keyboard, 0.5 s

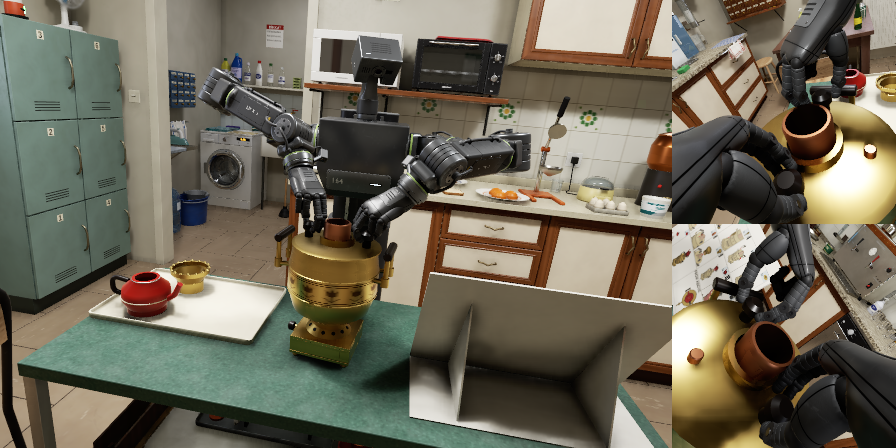R -31 252 832, -1 100 0, 50 1 -87, 27, tips 12 20 105, 20 59 106, 6 60 106, -8 34 55, -18 33 49. L 85 254 798, -17 93 33, 88 0 47, 20, tips 12 -23 104, 20 -55 105, 5 -57 105, -8 -35 47, -18 -35 43. Base. Camera 532, 2 29 96, 100 -8 0

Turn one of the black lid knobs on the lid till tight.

R> f1 e22 x22 thumb 1 16 -5 index -1 -7 -2 middle -1 -6 -3 ring 0 0 -3 little 0 0 -2 L> x15 thumb 0 -2 -1 index 1 1 -1 ring 0 -1 0
